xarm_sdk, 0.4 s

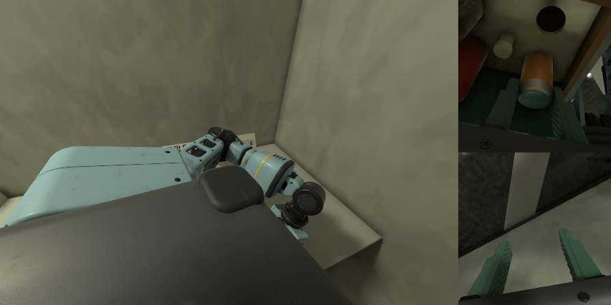R 271 -474 265, 8 -4 -100, 42 91 -1, 55. L 275 220 95, -40 6 -91, -16 -99 0, 35. Base. Head 62 35. Camera 54 78 609, 39 72 -57, 88 -47 0
right.set_servo_cartesian([270.6, -474.4, 264.6, -179.6, 5.1, 155.2])
right.set_gripper_position(422)
left.set_servo_cartesian([274.6, 220.4, 95.3, 179.9, 24.2, -9.0])
left.set_gripper_position(269)
base.move(0.0, 0.0, 0.0)
head.move(61.9, 35.0)

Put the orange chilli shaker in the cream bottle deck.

left.set_servo_cartesian([273.9, 219.5, 85.6, 179.9, 24.2, -9.0])
left.set_gripper_position(0)
base.move(0.0, -0.1, 0.0)
